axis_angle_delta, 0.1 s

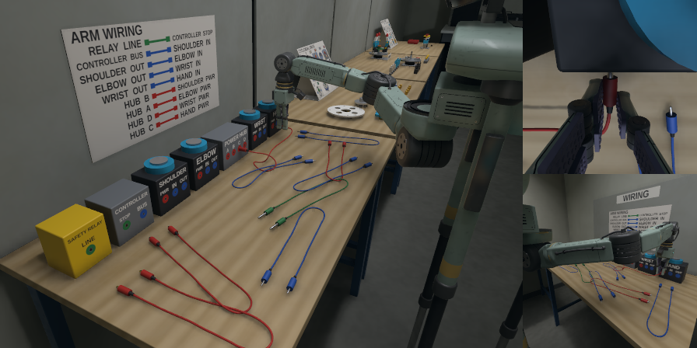R 763 -318 60, -1 0 -100, -1 -100 0, 12. Base. Camera 203 954 547, 41 -79 -46, -89 -46 0

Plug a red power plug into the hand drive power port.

position: 0.2 0.1 0.0; rotation: -0.41 -0.68 0.61 0.4; gripper: 0.0
base: 0.0 0.0 0.0
